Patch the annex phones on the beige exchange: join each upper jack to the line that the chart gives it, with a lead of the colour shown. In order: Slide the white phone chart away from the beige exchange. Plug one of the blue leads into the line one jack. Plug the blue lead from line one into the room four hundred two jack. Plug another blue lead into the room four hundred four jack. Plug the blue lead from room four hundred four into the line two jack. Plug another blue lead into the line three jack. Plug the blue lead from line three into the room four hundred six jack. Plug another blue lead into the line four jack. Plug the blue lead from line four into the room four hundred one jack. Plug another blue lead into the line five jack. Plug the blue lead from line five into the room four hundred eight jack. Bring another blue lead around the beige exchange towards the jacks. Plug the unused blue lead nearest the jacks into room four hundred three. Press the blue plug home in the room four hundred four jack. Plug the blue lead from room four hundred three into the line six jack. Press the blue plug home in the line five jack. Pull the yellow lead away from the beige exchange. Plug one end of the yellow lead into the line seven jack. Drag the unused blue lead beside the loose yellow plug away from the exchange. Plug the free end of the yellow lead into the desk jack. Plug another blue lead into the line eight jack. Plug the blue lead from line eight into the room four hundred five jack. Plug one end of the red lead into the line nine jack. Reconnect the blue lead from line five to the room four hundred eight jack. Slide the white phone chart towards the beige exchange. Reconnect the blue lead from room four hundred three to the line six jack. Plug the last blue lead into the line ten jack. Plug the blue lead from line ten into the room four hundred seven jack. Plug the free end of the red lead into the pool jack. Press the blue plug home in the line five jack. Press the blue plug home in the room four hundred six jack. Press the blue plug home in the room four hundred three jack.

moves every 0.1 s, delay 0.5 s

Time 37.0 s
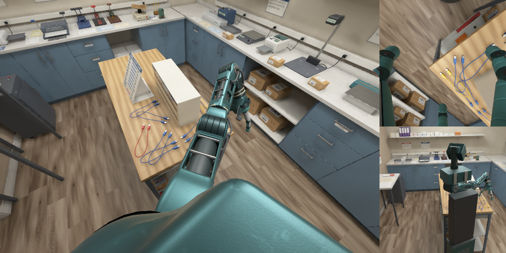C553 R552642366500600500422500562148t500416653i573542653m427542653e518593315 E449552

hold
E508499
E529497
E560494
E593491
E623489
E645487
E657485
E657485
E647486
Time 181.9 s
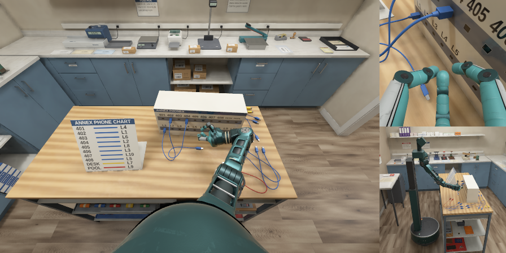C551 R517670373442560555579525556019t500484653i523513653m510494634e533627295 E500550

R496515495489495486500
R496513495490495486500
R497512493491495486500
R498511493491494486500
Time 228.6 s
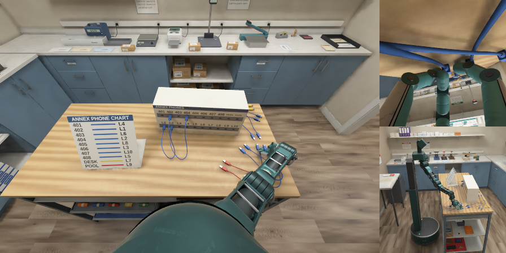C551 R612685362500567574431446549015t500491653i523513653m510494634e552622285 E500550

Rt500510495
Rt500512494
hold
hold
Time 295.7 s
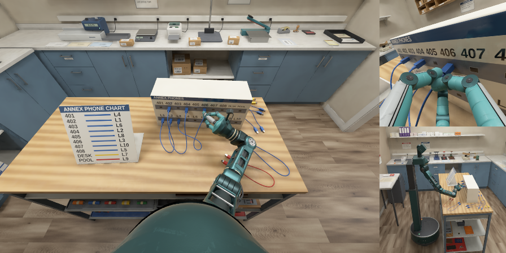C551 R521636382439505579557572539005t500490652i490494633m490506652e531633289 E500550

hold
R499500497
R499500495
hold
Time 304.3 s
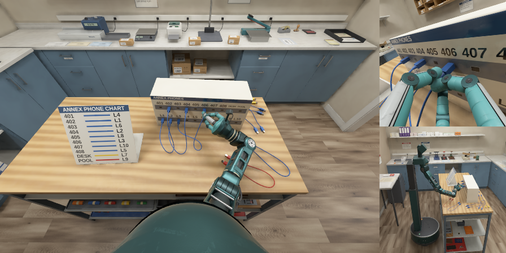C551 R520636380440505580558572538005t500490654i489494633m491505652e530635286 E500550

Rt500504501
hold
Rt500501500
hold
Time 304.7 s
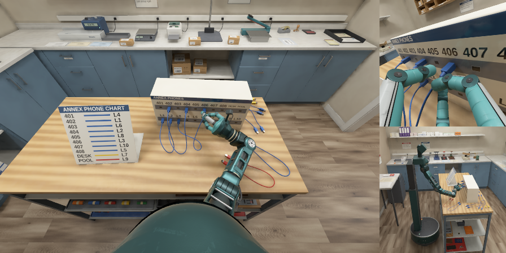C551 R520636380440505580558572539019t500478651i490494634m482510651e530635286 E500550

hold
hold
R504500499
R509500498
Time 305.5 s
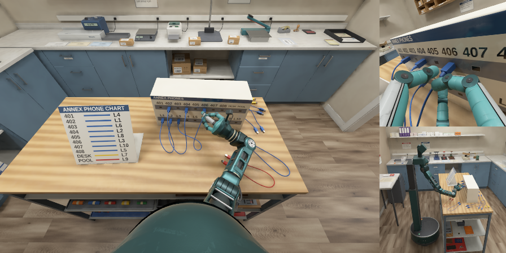C551 R520636380440505580557572539020t500484653i490494634m476514653e530635286 E500550

R528500484
R520500487
R510500493
R503500497
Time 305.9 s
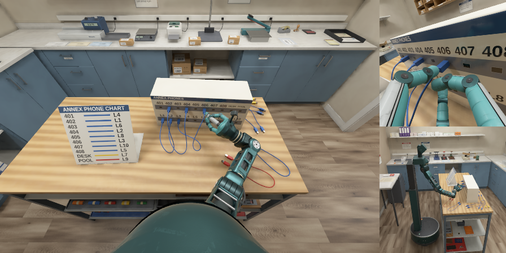C551 R526636377440505580558572539020t500484653i490494634m476514653e533634285 E500550

R500500500
hold
hold
hold
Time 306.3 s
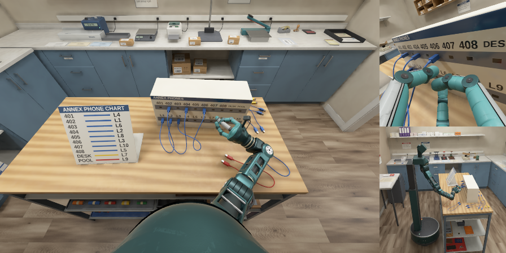C551 R537636371440505580557572539020t500484653i490494634m476514653e539632284 E500550

Ri512507511
Ri516509513
Ri516509512
Ri515509508
Ri515508506
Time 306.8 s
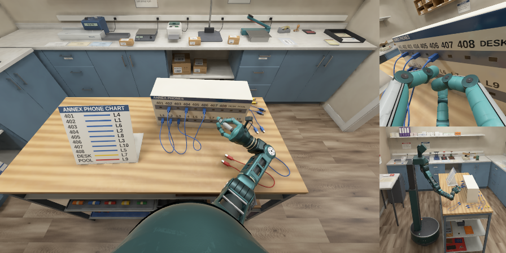C551 R538636371440505580557572539020t500484653i490494634m476514653e540632283 E500550

Ri514508504
Ri512507503
Ri508505501
hold
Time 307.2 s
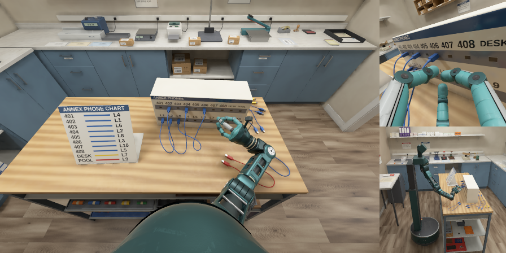C551 R538636371440505580558572539017t500484653i506504647m476514653e540632283 E500550

hold
hold
Rm508495499
Rm515491495
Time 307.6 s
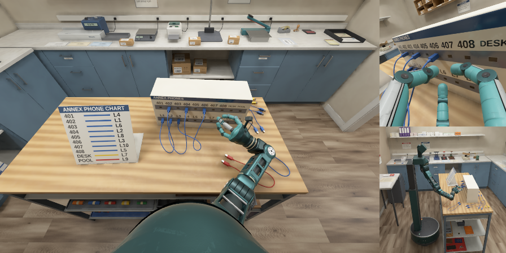C551 R538636371440505580557572539030t500484653i522513652m476514653e540632283 E500550

Rm518490491
Rm517490489
Rm516491488
Rm514492490
Rm510494492
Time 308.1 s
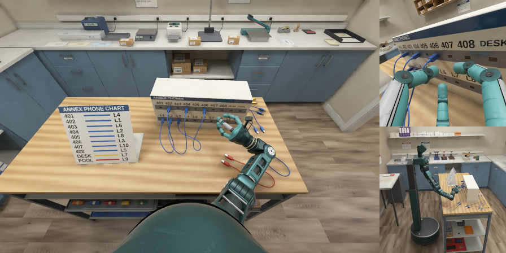C551 R538636371440505580557572539031t500484653i525515652m478513653e540632283 E500550

Rm506497496
hold
hold
R502502500502502498500
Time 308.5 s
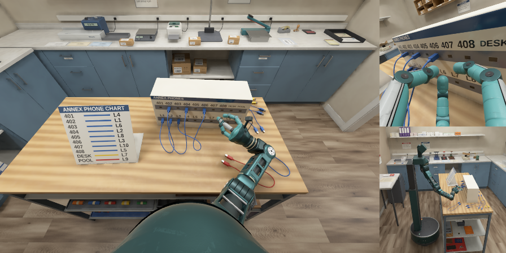C551 R538636371440505580557572539014t500484653i525515652m499500641e540632283 E500550

R505503501504504495500
R507505501506506491500
R509507502508506488500
R510508501509507487500
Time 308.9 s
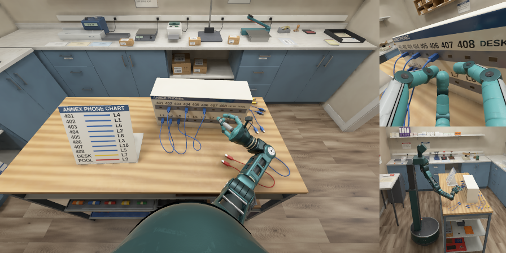C551 R538636371440505580557572539021t500484653i525515652m509495634e540632283 E500550

R511507501510507486500
R511506500510506486500
R510504500509505486500
R510504500509505486500
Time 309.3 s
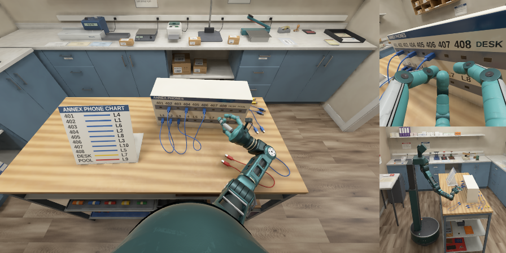C551 R540637371444505583564566539021t500484653i525515652m509495634e540632283 E500550

R509504500509505486500
R509503500509504485500
R509503500509504485500
R509502499509504485500
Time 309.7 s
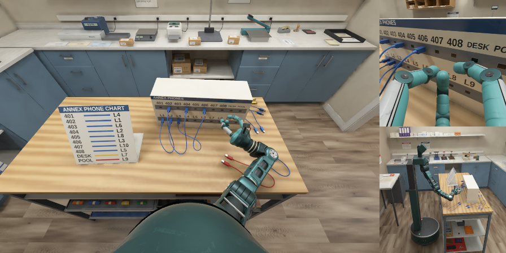C551 R545640372453502588579546540021t500484653i525515652m509495634e541632282 E500550

R509502499508503485500
R509501499508502484500
R509501499508502484500
R508501499508502484500
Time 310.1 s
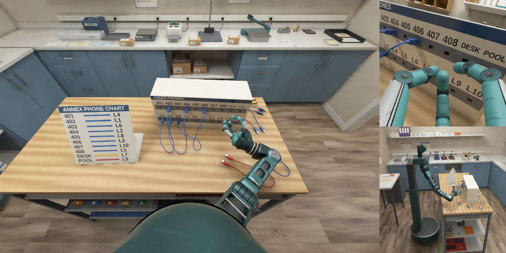C551 R549642372459499591589524540021t500484653i525515652m509495634e542632281 E500550

R508501499508501484500
R509500500507501484500
R509500500507501484500
R508500500507500484500
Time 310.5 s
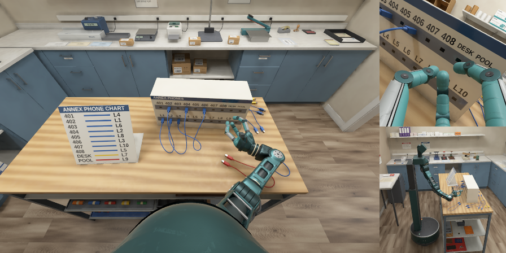C551 R553642372463495593593499537021t500484653i525515652m509495634e544631280 E500550

R508500499506500484500
R509499499506500484500
R509499499506499483500
R509499500506499483500
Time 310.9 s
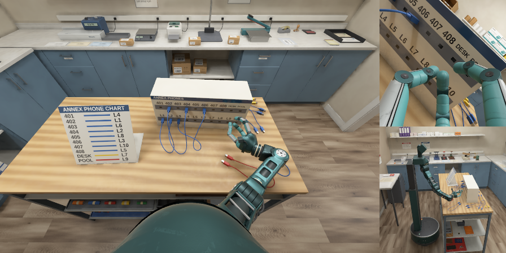C551 R557643371463493593590473534021t500484653i525515652m509495634e545630280 E500550

R509500500505499483500
R509500500505498484500
R509499499505498483500
R509500499505498483500
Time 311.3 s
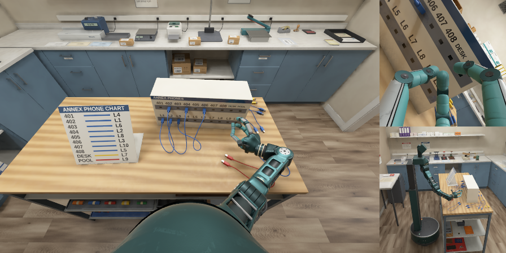C551 R560642371462492592582450530021t500484653i525515652m509495634e547629280 E500550

R509501499505497483500
R509501500504497483500
R509501500504497483500
R509502499504497483500
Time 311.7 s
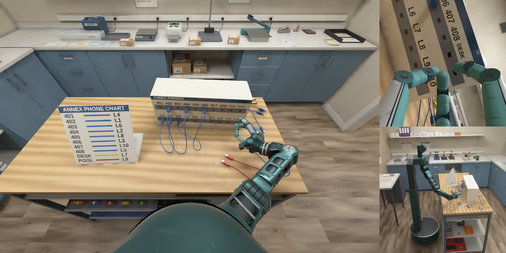C551 R564642371458494590566430526021t500484653i525515652m509495634e549627281 E500550

R509502499504496483500
R509502498503496484500
R509502498503496484500
R509502498503495483500
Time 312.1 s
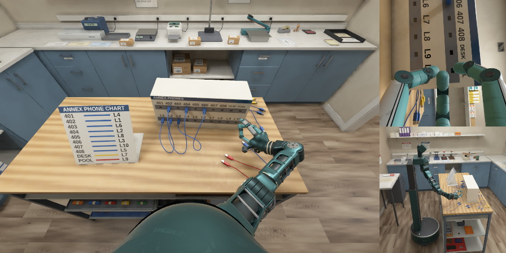C551 R567643371453498588546414523021t500484653i525515652m509495634e551625282 E500550

R509502499503495483500
R508504499503494483500
R508505498502494484500
R508505498502494484500
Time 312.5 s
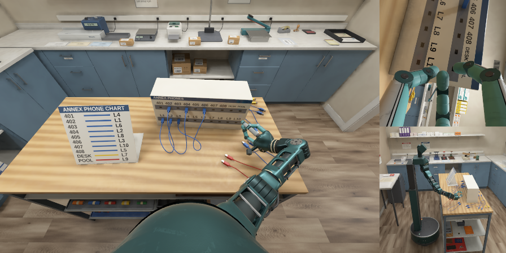C551 R571644370448505586523405519021t500484653i525515652m509495634e553622283 E500550

R508505498502494484500
R508506498502493484500
R508507497501492484500
R508508497501492484500
